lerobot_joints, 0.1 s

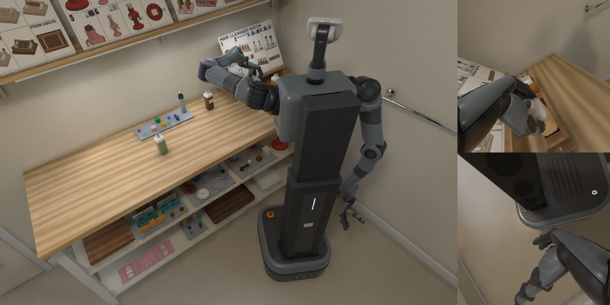R joints -22 20 -51 46 29 -41 -19, -118 -299 466, -80 -39 -46, 22 52 -82, 96, tips 17 -13 122, 29 106 123, 6 107 125, -18 107 121. L joints 80 64 -93 75 -40 51 127, 611 136 1022, -16 -9 -98, -48 88 0, 40, tips 17 -18 124, 26 -74 125, 6 -74 124, -14 -43 56. Torso joints 705. Base. Camera -860 382 1896, 71 -2 -70, -10 -99 -8
{"right_j1.pos": -22.2, "right_j2.pos": 20.4, "right_j3.pos": -50.6, "right_j4.pos": 46.2, "right_j5.pos": 29.0, "right_j6.pos": -41.0, "right_j7.pos": -19.0, "right_grip.pos": 100, "right_thumb_x.pos": 16.9, "right_thumb_y.pos": -12.7, "right_thumb_z.pos": 122.0, "right_index_x.pos": 29.1, "right_index_y.pos": 106.0, "right_index_z.pos": 123.5, "right_middle_x.pos": 5.6, "right_middle_y.pos": 106.9, "right_middle_z.pos": 124.6, "right_ring_x.pos": -18.0, "right_ring_y.pos": 106.8, "right_ring_z.pos": 121.1, "left_j1.pos": 79.9, "left_j2.pos": 63.7, "left_j3.pos": -92.9, "left_j4.pos": 74.7, "left_j5.pos": -39.9, "left_j6.pos": 50.6, "left_j7.pos": 127.1, "left_grip.pos": 42, "left_thumb_x.pos": 17.4, "left_thumb_y.pos": -17.5, "left_thumb_z.pos": 123.6, "left_index_x.pos": 26.0, "left_index_y.pos": -74.0, "left_index_z.pos": 124.7, "left_middle_x.pos": 5.6, "left_middle_y.pos": -73.8, "left_middle_z.pos": 124.3, "left_ring_x.pos": -13.6, "left_ring_y.pos": -43.0, "left_ring_z.pos": 56.3, "t1.pos": 704.8, "forward.pos": 0.0, "left.pos": 0.0, "turn_left.pos": 0.0}

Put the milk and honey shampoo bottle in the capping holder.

{"right_j1.pos": -22.1, "right_j2.pos": 20.4, "right_j3.pos": -50.7, "right_j4.pos": 46.1, "right_j5.pos": 29.0, "right_j6.pos": -40.9, "right_j7.pos": -19.1, "right_grip.pos": 100, "right_thumb_x.pos": 16.8, "right_thumb_y.pos": -12.6, "right_thumb_z.pos": 122.0, "right_index_x.pos": 29.1, "right_index_y.pos": 105.9, "right_index_z.pos": 123.5, "right_middle_x.pos": 5.6, "right_middle_y.pos": 106.9, "right_middle_z.pos": 124.6, "right_ring_x.pos": -18.0, "right_ring_y.pos": 106.8, "right_ring_z.pos": 121.1, "left_j1.pos": 79.5, "left_j2.pos": 62.9, "left_j3.pos": -93.2, "left_j4.pos": 74.3, "left_j5.pos": -40.3, "left_j6.pos": 49.5, "left_j7.pos": 127.3, "left_grip.pos": 26, "left_thumb_x.pos": 20.3, "left_thumb_y.pos": -44.6, "left_thumb_z.pos": 117.4, "left_index_x.pos": 25.0, "left_index_y.pos": -60.2, "left_index_z.pos": 121.7, "left_middle_x.pos": 5.6, "left_middle_y.pos": -60.4, "left_middle_z.pos": 120.2, "left_ring_x.pos": -13.5, "left_ring_y.pos": -43.1, "left_ring_z.pos": 56.2, "t1.pos": 704.9, "forward.pos": 0.0, "left.pos": 0.0, "turn_left.pos": 0.0}
